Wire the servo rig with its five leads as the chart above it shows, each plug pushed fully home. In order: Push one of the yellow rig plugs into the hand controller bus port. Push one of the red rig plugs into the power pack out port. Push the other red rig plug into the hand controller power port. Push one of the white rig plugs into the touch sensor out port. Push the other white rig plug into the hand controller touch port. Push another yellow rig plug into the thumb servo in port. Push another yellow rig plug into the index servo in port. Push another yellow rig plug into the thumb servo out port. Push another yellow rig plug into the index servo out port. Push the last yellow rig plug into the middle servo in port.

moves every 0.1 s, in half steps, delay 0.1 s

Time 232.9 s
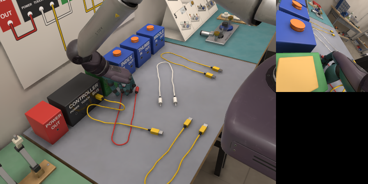C540 R469645424498600503596501528018t515530624i524563626m506563625r490540566l479539559e506531397

hold
Rt500504500i500494500m500495500
hold
Rt500504500i500493499m500495500
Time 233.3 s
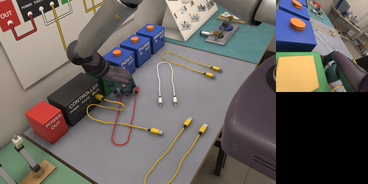C540 R469645424498600503596501528013t515532624i524560626m506560625r490540566l479539559e506532397

Rt500504500i500493499m500495500
Rt500504500i500494500m500495500
Rt500504500i500495500m500495500
Rt500505500i499500500m500495500
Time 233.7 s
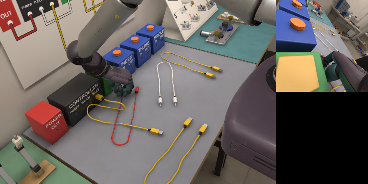C540 R469645424498600503596501528003t515536625i524553626m506554625r490540566l479539559e506531396

Rt500501500m500495500
Rm500495500
Rt500508498i499494499m500498499r500500499
Rt501513496i499492498m499497497r500500497l500500498
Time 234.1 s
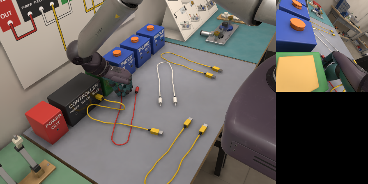C540 R469645424498600503596501528001t515535625i523554626m507549626r490540566l479539559e506531397

Rt501517494i498490496m499495496
Rr500500497l501500497
Ri498491497r500500497
Rr500500497l501501498
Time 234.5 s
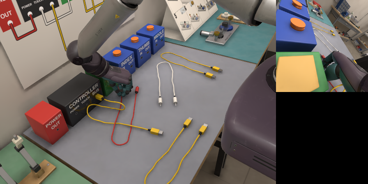C540 R469645424498600503596501528000t515538625i524552626m506550625r490540563l479539557e506532396

Rr500500497l500500498
Rr500500497l500500498
Rl500500498
Rr500501498l500501498
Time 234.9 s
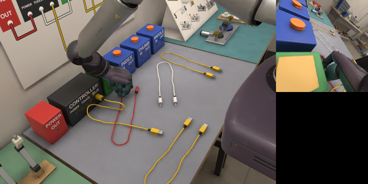C540 R469645424498600503596501528000t515538625i524551626m506549625r491540559l479540553e506531397

Rl500501498
R503498499r499501498
R505494496500496500500r499501499l500501499
R507492492500484500500
R510492487500472500500r500502499l500501499
